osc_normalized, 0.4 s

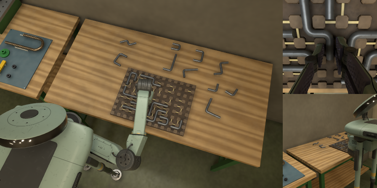R 511 -308 30, 0 0 -100, 0 -100 0, 21. Base. Camera 46 -476 1332, 36 15 -92, 30 -95 -3

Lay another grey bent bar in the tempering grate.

[0.000, -0.007, 0.108, 0.000, 0.000, 0.000, 0.64, 0.000, 0.000, 0.000]
